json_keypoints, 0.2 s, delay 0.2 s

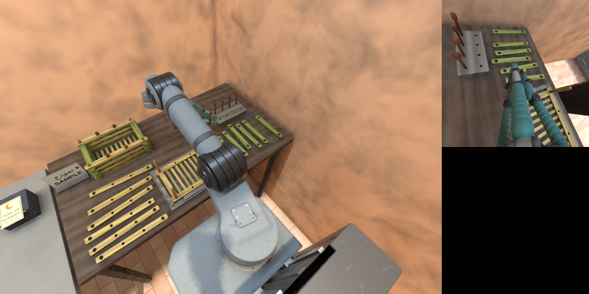R 574 -254 152, -35 -74 -57, -67 -23 70, 18. Base. Camera 0 125 861, 48 -35 -80, -59 -80 0
{"arm": {"points": [615.1, -164.5, 221.2, 586.3, -249.2, 139.0, 561.0, -258.0, 165.6]}, "base": [0.0, 0.0, 0.000]}

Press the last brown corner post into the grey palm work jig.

{"arm": {"points": [605.5, -100.1, 194.9, 557.9, -180.4, 118.8, 543.7, -182.9, 133.1]}, "base": [0.0, 0.1, 0.000]}
